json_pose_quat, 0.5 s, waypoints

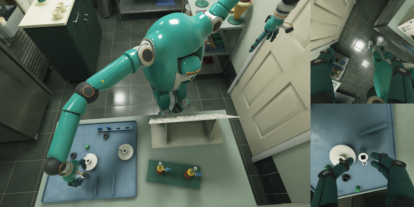R 274 -783 83, 0 0 -100, 69 -72 0, 40, tips 0 -29 146, 12 28 147, -12 28 146. L 300 321 360, 0 0 -100, 0 -100 0, 126, tips 0 75 145, 12 -74 147, -12 -74 147. Base. Camera 584 -516 939, -44 26 -86, 55 83 -3
{"right": {"position": [0.274, -0.783, 0.083], "rotation": [0.000, -0.927, -0.374, -0.001], "gripper": 0.040, "thumb": [0.000, -0.029, 0.146], "index": [0.012, 0.028, 0.147], "middle": [-0.012, 0.028, 0.146]}, "left": {"position": [0.300, 0.321, 0.360], "rotation": [0.001, 1.000, -0.001, 0.002], "gripper": 0.126, "thumb": [0.000, 0.075, 0.145], "index": [0.012, -0.074, 0.147], "middle": [-0.012, -0.074, 0.147]}, "base": [0.000, 0.000, 0.000]}

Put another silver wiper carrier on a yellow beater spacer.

{"right": {"position": [0.275, -0.784, 0.058], "thumb": [0.000, -0.030, 0.146], "middle": [-0.012, 0.029, 0.146]}}
